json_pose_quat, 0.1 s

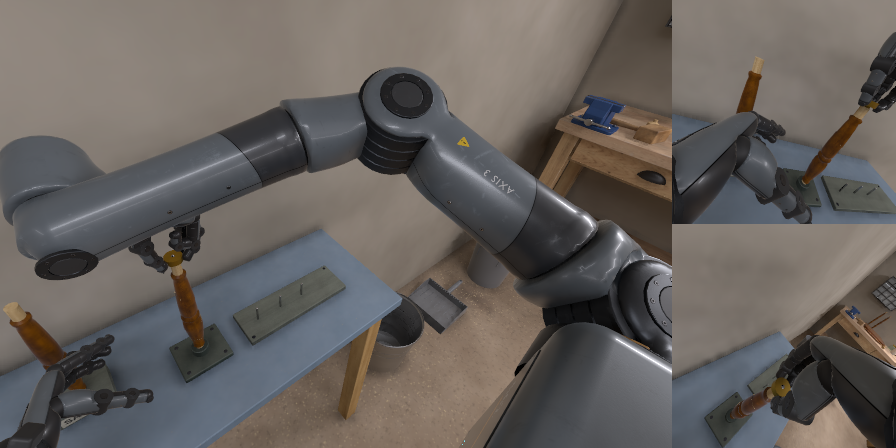R 582 24 285, 0 0 -100, 26 -97 0, 23, tips 16 25 123, 25 65 125, 6 63 125, -14 43 57. L 532 151 161, 11 -86 -51, -99 -13 0, 96, tips 17 13 122, 29 -106 123, 6 -107 125, -18 -107 121. Base. Camera 156 132 676, 51 -59 -63, -70 -71 9
{"right": {"position": [0.582, 0.024, 0.285], "rotation": [0.002, 0.991, 0.131, 0.001], "gripper": 0.023, "thumb": [0.016, 0.025, 0.123], "index": [0.025, 0.065, 0.125], "middle": [0.006, 0.063, 0.125], "ring": [-0.014, 0.043, 0.057]}, "left": {"position": [0.532, 0.151, 0.161], "rotation": [0.329, 0.653, -0.572, 0.373], "gripper": 0.096, "thumb": [0.017, 0.013, 0.122], "index": [0.029, -0.106, 0.123], "middle": [0.006, -0.107, 0.125], "ring": [-0.018, -0.107, 0.121]}, "base": [0.000, 0.000, 0.000]}

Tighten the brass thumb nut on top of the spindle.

{"right": {"position": [0.584, 0.024, 0.286], "rotation": [0.001, 0.949, 0.316, -0.001], "gripper": 0.033, "thumb": [0.016, 0.019, 0.123], "index": [0.026, 0.072, 0.124], "middle": [0.006, 0.072, 0.124], "ring": [-0.014, 0.042, 0.060]}}
